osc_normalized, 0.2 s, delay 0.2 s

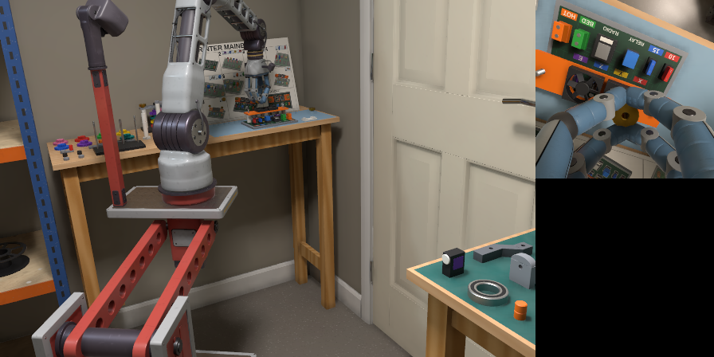R 813 -138 943, 1 -1 -100, -84 54 -2, 0, tips 19 -4 146, 18 7 146, -18 4 145, -18 -3 144. Base. Camera -1072 -509 1272, 93 18 -32, 17 -98 -6

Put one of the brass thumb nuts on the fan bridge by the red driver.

[-0.027, 0.041, -0.025, -0.005, -0.005, 0.013, 1.00, 0.000, 0.000, 0.000, 0.000, 0.000, 0.000, 0.000, 0.000, 0.000, 0.000, 0.000, 0.000, 0.000, 0.000, 0.000]
